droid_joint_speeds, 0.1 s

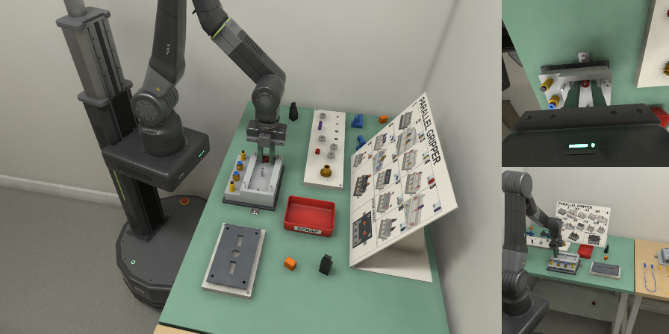R joints -11 27 106 0 47 87, 450 10 60, 0 0 -100, 97 24 0, 22. Torso joints 430. Base. Camera 773 -735 774, -33 65 -68, 89 45 -1

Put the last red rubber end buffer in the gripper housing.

[-0.06, -0.25, -0.24, 0.00, 0.50, -0.16, 0.80, 0.000, 0.000, 0.000, 0.00]
